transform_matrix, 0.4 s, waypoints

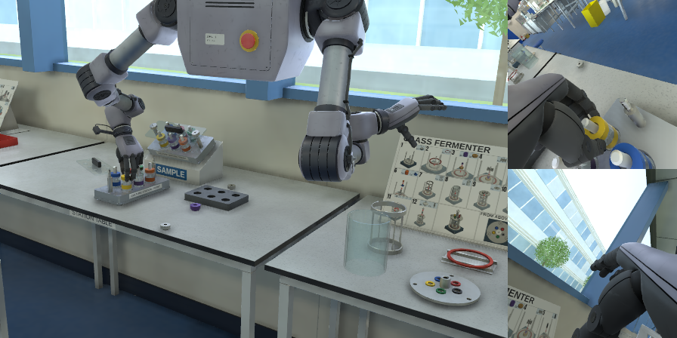R 323 -379 1152, 61 -61 -50, 35 -35 87, 96, tips 15 -12 123, 26 105 124, 5 106 125, -16 106 122, -40 102 103. L 216 560 886, 0 0 -100, 49 87 0, 26, tips 14 -27 124, 22 -68 125, 5 -66 125, -12 -43 56, -28 -40 51. Base. Camera -1190 -620 1425, 86 43 -27, 45 -89 3
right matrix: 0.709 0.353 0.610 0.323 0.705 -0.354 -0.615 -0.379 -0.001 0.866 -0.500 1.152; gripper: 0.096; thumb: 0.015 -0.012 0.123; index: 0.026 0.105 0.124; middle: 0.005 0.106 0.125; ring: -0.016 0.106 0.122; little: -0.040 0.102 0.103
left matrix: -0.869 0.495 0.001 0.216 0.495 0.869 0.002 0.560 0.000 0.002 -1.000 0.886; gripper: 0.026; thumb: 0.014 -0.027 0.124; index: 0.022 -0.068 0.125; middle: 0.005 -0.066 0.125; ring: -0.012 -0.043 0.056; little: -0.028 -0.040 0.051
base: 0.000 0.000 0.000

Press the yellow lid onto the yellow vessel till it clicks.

left matrix: -0.869 0.495 0.001 0.216 0.495 0.869 0.003 0.560 0.000 0.003 -1.000 0.886; gripper: 0.004; thumb: 0.014 -0.035 0.122; index: 0.022 -0.064 0.124; middle: 0.005 -0.062 0.124; ring: -0.012 -0.042 0.056
